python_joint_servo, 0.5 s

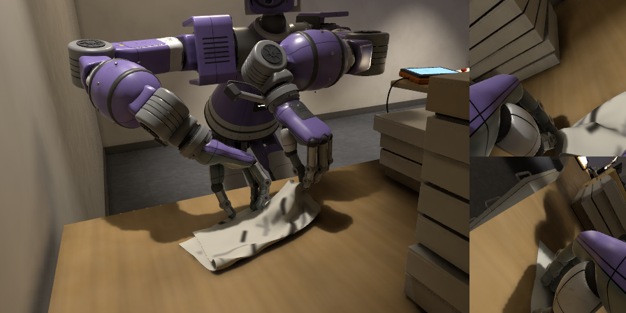R joints -48 108 71 99 130 -48 -94, 526 -261 17, 34 8 -94, -8 100 5, 31, tips 15 24 125, 21 70 125, 4 70 125, -13 70 121. L joints 125 -12 -89 70 49 -98 98, 574 -161 70, 3 1 -100, -94 -33 -3, 0, tips 15 -47 121, 21 -55 126, 5 -48 123, -13 -48 122. Torso joints 244. Camera 1078 -459 331, -89 30 -34, 34 94 -6
right.servo_j([-0.839, 1.884, 1.236, 1.735, 2.262, -0.836, -1.645])
right.gripper.move(0.031)
right.move_thumb(0.015, 0.024, 0.125)
right.move_index(0.021, 0.070, 0.125)
right.move_middle(0.004, 0.070, 0.125)
right.move_ring(-0.013, 0.070, 0.121)
left.servo_j([2.174, -0.211, -1.548, 1.221, 0.849, -1.703, 1.716])
left.gripper.move(0.000)
left.move_thumb(0.015, -0.047, 0.121)
left.move_index(0.021, -0.055, 0.126)
left.move_middle(0.005, -0.048, 0.123)
left.move_ring(-0.013, -0.048, 0.122)
torso.move(0.244)

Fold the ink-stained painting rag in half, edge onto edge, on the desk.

right.servo_j([-0.848, 1.888, 1.236, 1.726, 2.274, -0.837, -1.657])
right.move_thumb(0.017, 0.024, 0.125)
right.move_index(0.021, 0.071, 0.125)
left.servo_j([2.175, -0.194, -1.600, 1.172, 0.740, -1.476, 1.544])
left.move_thumb(0.020, -0.076, 0.103)
left.move_index(0.019, -0.030, 0.113)
left.move_middle(0.005, -0.042, 0.119)
